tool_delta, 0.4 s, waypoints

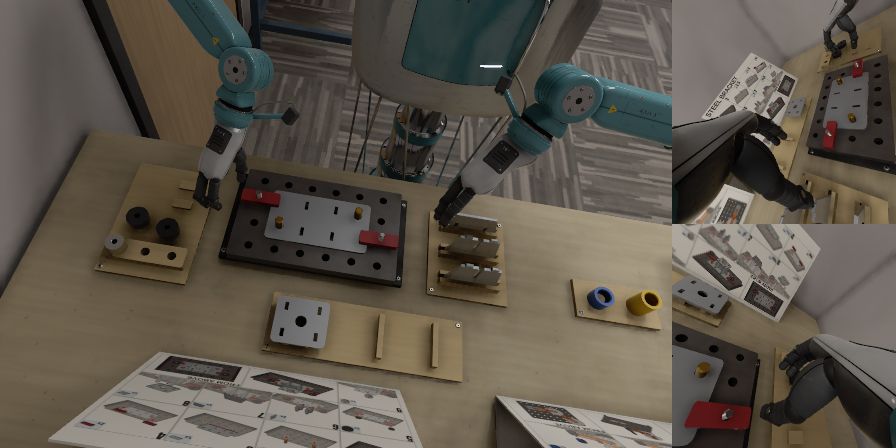R -134 692 447, 2 100 -2, -54 0 -84, 56, tips 15 11 125, 21 82 125, 4 83 126. L 269 602 389, 0 100 0, 74 0 67, 83, tips 15 2 125, 24 -96 125, 7 -96 125. Base. Camera 800, 8 87 48, 100 -10 0

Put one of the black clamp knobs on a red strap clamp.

R462563509499497559501t500500500i500500500m500500500 L500500500500500500499t500500500i500500500m500500500 B500500500
